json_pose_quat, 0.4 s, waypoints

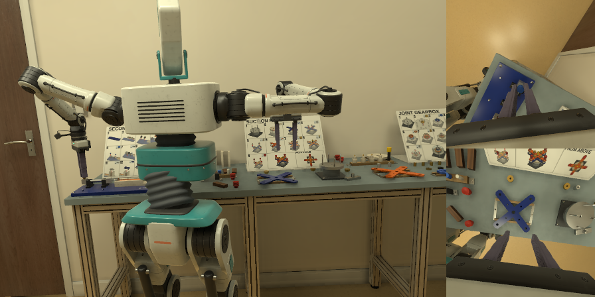R 369 -384 168, 0 0 -100, 23 -97 0, 60. L 203 546 78, 0 0 -100, 64 77 0, 18. Base. Camera -1052 -458 434, 95 24 -18, 24 -97 -5
{"right": {"position": [0.369, -0.384, 0.168], "rotation": [0.000, 0.993, 0.114, -0.001], "gripper": 0.060}, "left": {"position": [0.203, 0.546, 0.078], "rotation": [0.001, 0.338, 0.941, 0.000], "gripper": 0.018}, "base": [0.000, 0.000, 0.000]}

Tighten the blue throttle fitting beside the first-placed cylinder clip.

{"left": {"rotation": [0.001, 0.617, 0.787, -0.001], "gripper": 0.013}}
